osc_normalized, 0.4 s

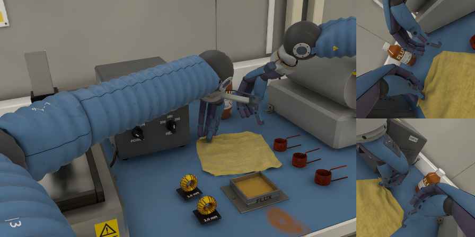R 886 -173 55, -4 13 -99, 97 26 0, 39, tips 15 15 144, 23 69 142, 6 69 142, -10 70 138. L 891 -47 24, 11 13 -99, -86 50 -3, 0, tips 15 -35 144, 23 -49 142, 6 -48 142, -10 -44 138. Camera 144 291 463, 86 -29 -43, -35 -94 -5

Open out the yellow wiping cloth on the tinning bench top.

[-0.002, -0.003, 0.001, 0.000, 0.000, 0.000, 0.33, 0.000, 0.000, 0.000, 0.000, 0.000, 0.000, 0.000, 0.000, 0.000, 0.000, 0.000, 0.000, -0.036, -0.012, 0.087, 0.023, 0.046, 0.001, 1.00, 0.000, 0.000, 0.000, 0.000, 0.000, 0.000, 0.000, 0.000, 0.000, 0.000, 0.000, 0.000]
